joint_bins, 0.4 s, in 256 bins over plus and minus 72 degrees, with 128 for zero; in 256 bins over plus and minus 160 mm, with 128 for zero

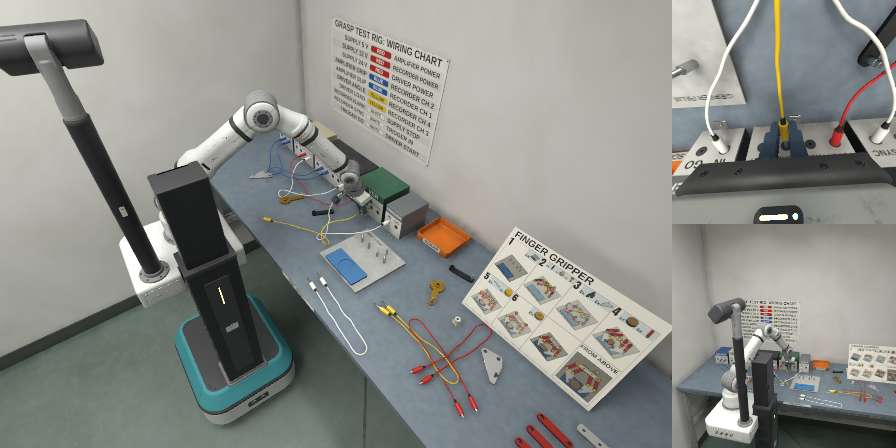R joints 112 46 93 18 25 -40, -159 -615 58, 1 -33 -94, 100 4 -1, 13. Torso joints 519. Base. Camera -1013 105 1015, 60 -42 -68, -56 -83 1

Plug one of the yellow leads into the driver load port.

126 133 118 123 133 134 1 128 128 128 128
